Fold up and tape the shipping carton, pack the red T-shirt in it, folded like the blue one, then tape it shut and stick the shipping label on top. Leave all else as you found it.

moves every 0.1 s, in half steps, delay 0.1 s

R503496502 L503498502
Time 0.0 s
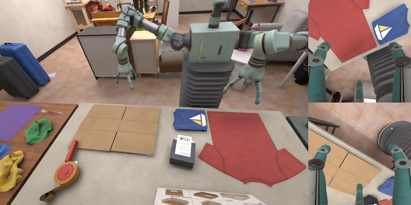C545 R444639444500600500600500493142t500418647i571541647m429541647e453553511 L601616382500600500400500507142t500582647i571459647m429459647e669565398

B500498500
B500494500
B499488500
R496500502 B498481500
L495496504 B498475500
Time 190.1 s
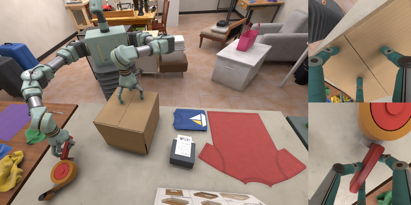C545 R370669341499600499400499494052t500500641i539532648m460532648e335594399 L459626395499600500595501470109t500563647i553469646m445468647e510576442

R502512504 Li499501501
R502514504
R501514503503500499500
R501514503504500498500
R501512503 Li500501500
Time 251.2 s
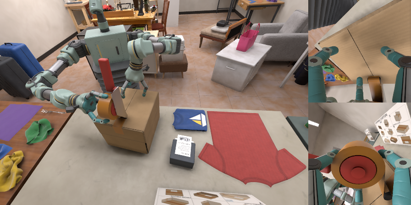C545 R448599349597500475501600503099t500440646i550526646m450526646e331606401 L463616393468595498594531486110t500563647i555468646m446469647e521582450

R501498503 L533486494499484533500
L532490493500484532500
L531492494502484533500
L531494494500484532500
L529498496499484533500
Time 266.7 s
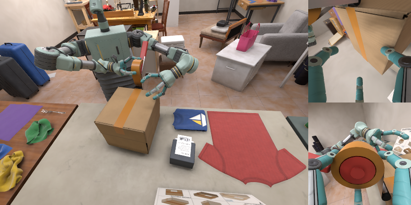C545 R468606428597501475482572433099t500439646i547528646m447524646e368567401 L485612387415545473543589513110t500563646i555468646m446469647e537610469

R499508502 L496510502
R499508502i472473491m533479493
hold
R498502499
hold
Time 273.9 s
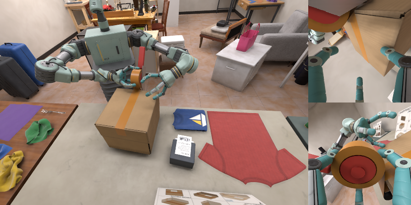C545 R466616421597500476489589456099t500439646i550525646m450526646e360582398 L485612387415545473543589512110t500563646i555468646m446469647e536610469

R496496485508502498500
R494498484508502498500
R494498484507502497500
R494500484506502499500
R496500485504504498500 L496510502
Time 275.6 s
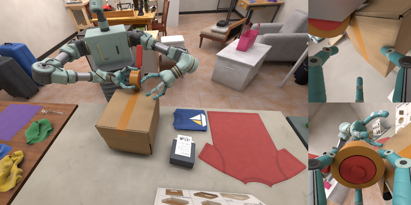C545 R465616418597499476493594468099t500439646i549525646m449525646e355584397 L485612387415545473543589512110t500563646i555468646m446469647e536610469

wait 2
R498502496
R499500497496504502500
R501500506
R504498512493502503500
R508494520491502503500
R510490528488502504500
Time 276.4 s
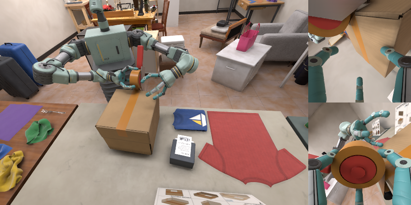C545 R466616419597500475491593466099t500440646i551525646m451527646e357584397 L485612387415545473543589513110t500563647i555468646m446469647e536610469

R507484532488502504500
R505480532488502504500t500533496i468474491m531476492
R504478527489502502500
R501476523491500503500i467475492m531475492e520474506
R500474522491500503500e515470506
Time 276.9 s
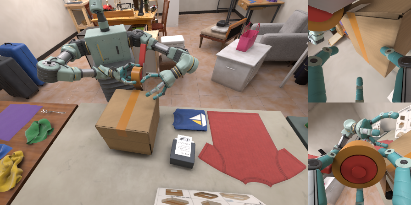C545 R467613425596500474488590458099t500440647i552525646m452529646e363581398 L485612387415545473543589513110t500563647i555468646m446469647e537610469

R496470519491500503500e510466507
R495466518492500502500e507466507
R492464516492500502500i467476492m530474492
R491460513490500500500
R489458512492500502500
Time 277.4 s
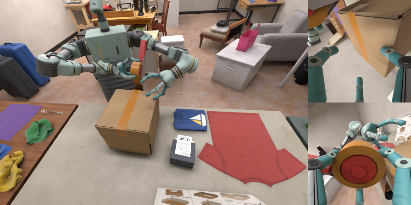C545 R467606428596501474486586451099t500440647i552526646m451528646e366573400 L485613387415545473543589513109t500562647i555468646m446469647e537610469

R489460509492500502500
R488464507 Lt500516497
R489474505494500501500
R493480503i467477492m530473492
hold
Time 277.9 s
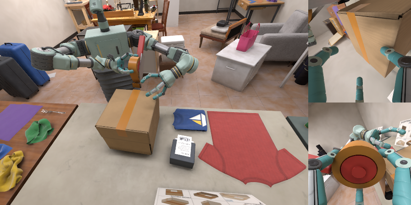C545 R465600429596501474485583447099t500440647i551526646m451528646e364566401 L485613387415545473543589513109t500562647i555468646m446469647e537610469

hold
hold
R498494503
R497492501
R497488501 L496508502
R497484498502500501500
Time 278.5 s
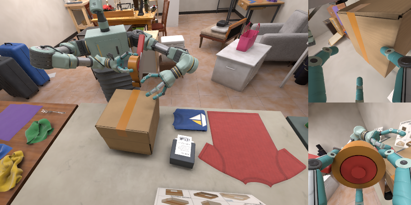C545 R465599429596501474485583447099t500440647i551526646m450527646e364565401 L485613387415545473543589513109t500562647i555468646m446469647e537610469

R498478496501498503500 L498506503
R496472495
R496468492499498504500 L501504503t500516497
R495466489499498504500i467477492 L501502503t500516497
R495464487499498504500 L501500503
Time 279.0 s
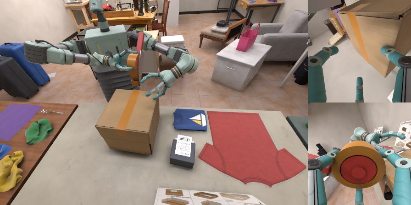C545 R465594428597503475483583446099t500440647i551526646m450527646e359557404 L485612387415545473543589513110t500564646i555468646m446469647e537610469

R493464486499498504500 L501500503
R491470482498498506500 L501500503
R489478478499496509500 L499498504t500513497
R483484472499496509500e452468521 L501496506t500511498
R475486466499496509500 L502496504
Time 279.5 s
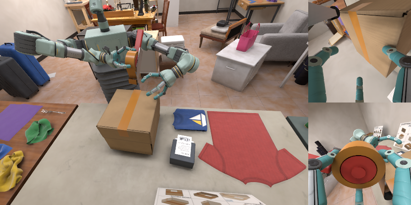C545 R463589423597508477480581445099t500440647i550527646m450527646e351549408 L486611387415545473543589513113t500568646i555468646m446469647e537609469

R464486461500496510500 L502494504t500508498
R455488455499496512500 L502492504498502499500t500506499
R447488450498496513500 L502490504492506497500t500503499
R441488445498496513500 L502490504483510496500t500501500
R435488443498494513500 L501488503477512494500t500498500
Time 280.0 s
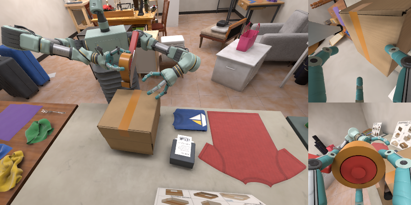C545 R454588413597517480475578443099t500440647i550527646m450527646e335545413 L487610388415545474544589509116t500573645i555468646m446469647e537609469

R431490446498494513500i467477492m531473491 L501486503471514493500t500493501
R430492450499494516500 L502484504468516493500t500492501
R434494455498494518500 L504486505466516494500
R439496458498492521500 L504486505466516494500t500497501
R439498461497492522500 L505488503466516494500t500498501
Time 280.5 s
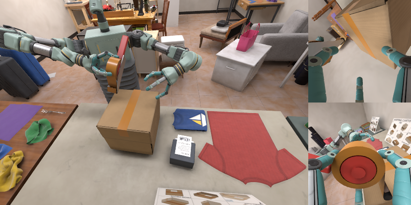C545 R441587402595526484469575441099t500440647i549527646m449526646e321546418 L488608388414543473548587486111t500565646i555468646m446469647e537608469

R438500463497490522500 L505488503466518494500
R436500466497490522500 L502488504464518492500
R435504468499492523500 L502488504462518491500
R437506469499492523500 L502488504462518491500
R437508472497492522500 L505488506462518491500
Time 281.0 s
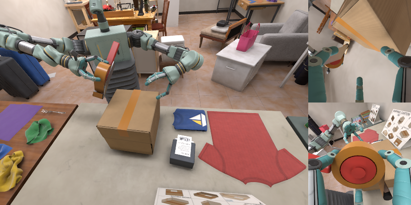C545 R428589394590542490462567437099t500440647i549527646m449526646e311546424 L489606388413541474549576458110t500563647i555468646m446469647e537608469

R437510472497492522500 L504490508461516493500
R438510474497492522500i469476492m533475492 L504490508461516493500
R439510473499490523500e487514501 L503492507461518493500
R440512474499490523500e489520495 L504490508460518492500
R443512473497490522500e491522492 L503490509460518492500
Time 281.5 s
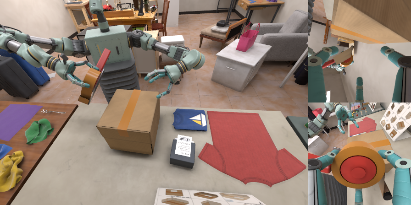C545 R413593387582558495455558432099t500440647i549527646m449526646e306548427 L491604389412539474545555430110t500563647i555468646m446469647e538608470

R445514475497492522500e495520489 L505490511460516492500
R446514476497492522500e496520488 L504490512460516492500
R448516477497492522500e501520484 L505492513460516492500
R451518476497492522500e507518483 L505492513458516491500
R455518474497492522500 L505492513457516492500
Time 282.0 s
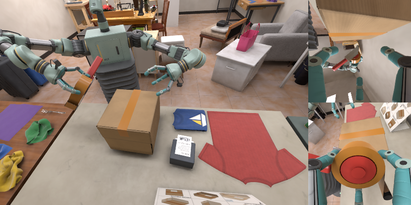C545 R403597382572569498451549428099t500440647i549527646m449526646e304551426 L492603391411536473539531413110t500563647i555468646m446469647e538608471

R459520472499492523500 L505490513457516492500
R463518472499490523500i469475492m533476492e525502478 L504490515457518492500
R466520472497490522500e527506475 L504492515458516491500
R467522470497492522500e527506475 L503492517458516491500
R468526469497492522500 L503494517458516491500
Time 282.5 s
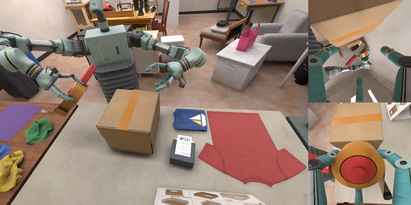C545 R393603374558581501449538423099t500440647i549527646m449526646e308553422 L493602393410534473527496404110t500563647i555468646m446469647e539610474

R470528470497492522500 L503492517457516492500
R470532470497492522500e531514473 L504494515458516494500
R470536470497492522500 L504494515458514494500
R471540468497492522500 L502496516457514492500
R471544468497492522500 L502496516458514491500
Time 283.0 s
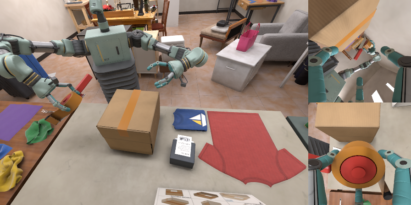C545 R387610367546589503448529420099t500440647i550527646m449526646e312554418 L494601396409531473517468407110t500563647i555468646m446469647e540611475

R473546469498492521500 L500496514458514491500
R473550469498490521500e533524469 L500496514457514492500
R475552469497490522500e534528468 L500498514458512494500
R477554470497492522500i469474492m534477492e539526468 L498500513458512494500
R478556468497492522500e540528469 L498498513460512492500
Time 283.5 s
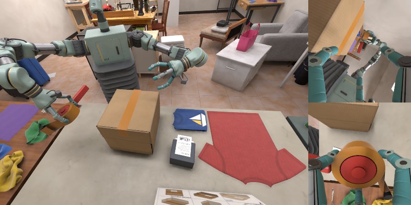C545 R380623359529596503450518415099t500440647i550527646m449526646e320559412 L494601398408528473504437422110t500563647i555468646m446469647e541613478

R478558468497492522500e540534469 L500500514460512492500
R481560470497492522500 L500500514460512492500
R485562473495492521500 L500502514460512492500
R486564474495492521500 L498502513461512493500
R488562475496492519500 L498502513463510494500
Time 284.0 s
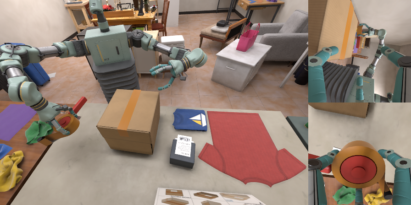C545 R376637352513599502453508412099t500440647i550526646m450527646e327565406 L494602400407526473493417445110t500563647i555468646m446469647e541616480

R491562477498492521500e545546473 L495502514465510495500
R493562478497494515500 L497502512467508495500
R494564481498496511500 L497504512468508493500
R491564482498498506500 L497502512470506494500
R491564484499498504500 L497502512475506495500
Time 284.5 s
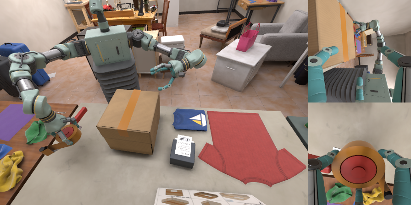C545 R374652347503600501457502410099t500440647i550526646m450527646e334574402 L494603402407523473486407467110t500563647i555468646m446469647e542618483

R493562488499498504500 L497502512476506496500
R497562491 L498502511479506495500
R499556494499498504500 L496502509481506496500
R498552499 L497502508482504498500
R499544502 L497502508485504497500
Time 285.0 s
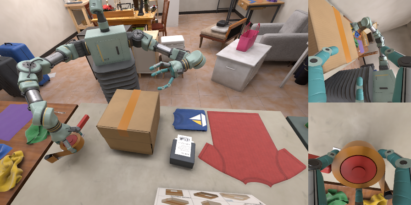C545 R374666344500600501458501409099t500440647i550526646m450527646e338583399 L494604404406522473482403483110t500563647i555468646m446469647e542620484

R498540503 L497500508487502498500
R499534504i468476492m533476492 L497500508489502498500
R499530504 L497500508489502498500
R499524504 L497500505491502499500
R498516503 L497500505494502498500
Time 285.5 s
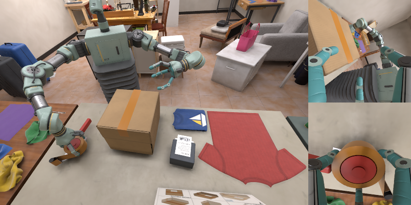C545 R374674344500600501458501409099t500440647i550526646m450527646e339588399 L494604405406521473481402492110t500563647i555468646m446469647e542621485

R499510502 L498498503496502499500
R498504503
R499500504
hold
hold
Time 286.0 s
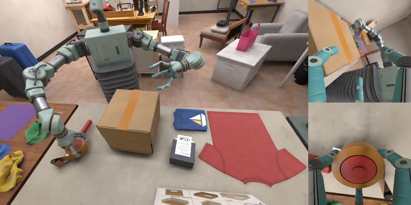C545 R374676344500600501458500409099t500440647i550526646m450527646e339590399 L494604405406521473480402494110t500563647i555468646m446469647e542621485

hold
hold
hold
L495496504
L493496503
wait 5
R499498504i467477491m533475491
R499500504
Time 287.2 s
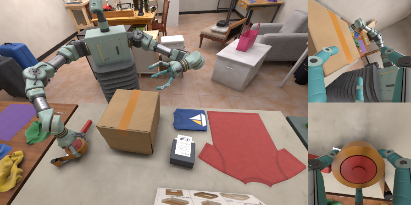C545 R374676344500600501458500409099t500440647i550526646m450527646e339590399 L493604405406521473480402494110t500563647i555468646m446469647e541621485

R499502504
R498502503
R498502503
R498502503
R499502504
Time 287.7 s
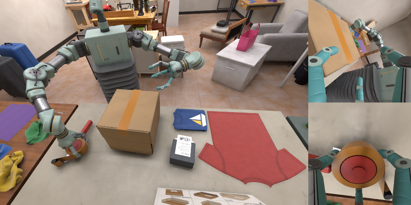C545 R374678344500600501458500409099t500440647i550526646m450526646e339591399 L493604405406521473480402494110t500563647i555468646m446469647e541621485

R499502504
R501502503
R498502503
R498502503
R498502503
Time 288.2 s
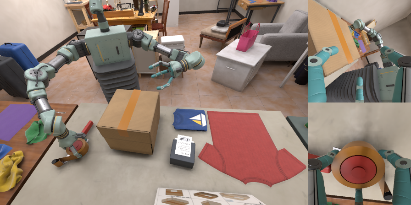C545 R374679344499600500458500409099t500440647i550527646m449526646e340592398 L493604405406521473480402494110t500563647i555468646m446469647e541621485

hold
R498496503
hold
hold
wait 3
R498498503t500519500i482486498m519486498
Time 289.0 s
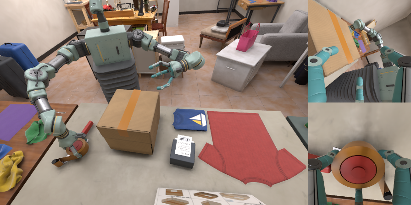C545 R374679344499600500458500409100t500439647i550527646m449526646e340592398 L493604405406521473480402494110t500563647i555468646m446469647e541621485

Rt500502500i498499500m502499500
Rt500499500i501501500m499501500
Rt500498500i502501500m498501500
Rt500497500i503501500m497501500
Rt500494499i506503500m495503500
Rt500487499i512508500m489508500
Rt500487500i515510500m486511500
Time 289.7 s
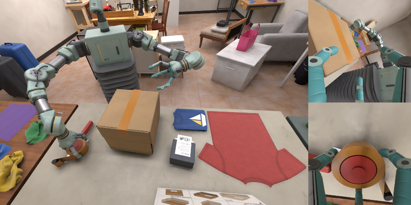C545 R374679344500600501458501409117t500431646i558531646m442531646e340592398 L493604405406521473480402494110t500563647i555468646m446469647e541621485

Rt500491501i511508500
Rt500495501
Rt500497500
Rt500499500
hold
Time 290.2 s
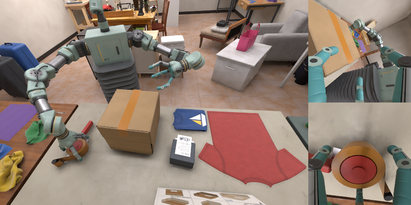C545 R374679344500600501458501409142t500420647i569539646m431539646e340592398 L493604405406521473480402494110t500563647i555468646m446469647e541621485

Rt500501500
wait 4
R498494503
R498490503
R498480503
R498468503
R498454503
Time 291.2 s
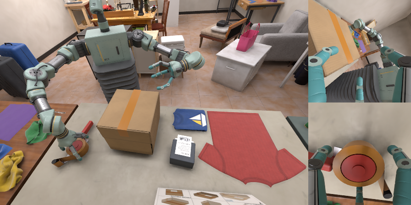C545 R374677344500600501458501409142t500421647i569539646m431539646e339591399 L493604405406521473480402494110t500563647i555468646m446469647e541621485

R498440503
R498430503
R499426504502502497500
R499424504506504492500
R500422507512508486500
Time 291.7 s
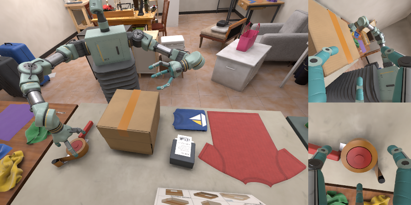C545 R374663345501600502457502410142t500421647i569539646m431539646e337582400 L493604405406521473480402494110t500563647i555468646m446469647e541621485

R502420511515512481500
R506422519517514478500
R510424524517514478500
R511430530520514477500
R515434532520514477500
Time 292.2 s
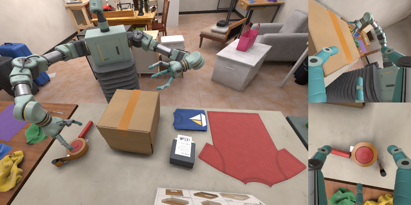C545 R376648348515598512451518415142t500421647i569539646m431539646e334577401 L493604405406521473480402494110t500563647i555468646m446469647e541621485

R515440535520514477500
R517444536519514476500
R517448536519514476500
R517454536519516476500
R516460533520516475500
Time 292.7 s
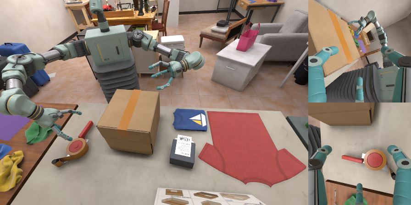C545 R380635355535591524447540425142t500421647i569539646m431539646e328574404 L493604405406521473480402494110t500563647i555468646m446469647e541621485

R516464533522516474500
R516466530524518472500
R517468531525518471500
R517470531526520469500
R519470532524520468500
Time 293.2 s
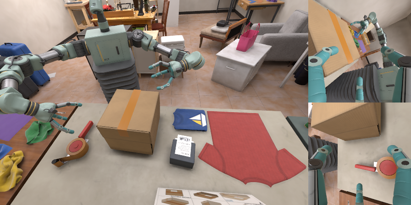C545 R385628362556577532448562441142t500421647i569539646m431539646e321578406 L493604405406521473480402494110t500563647i555468646m446469647e541621485

R518472534524520468500
R521472536524518468500
R521474536526518469500e467528514
R522476535526518469500
R524478536525520471500
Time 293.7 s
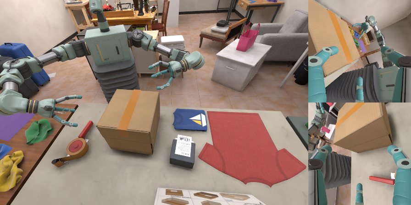C545 R390623368574558535457580460142t500421647i569539646m431539646e313583408 L493604405406521473480402494110t500563647i555468646m446469647e541621485

R523482537525520471500
R523482537523520470500
R521486533522518471500
R520490531520516475500
R519492530517514478500
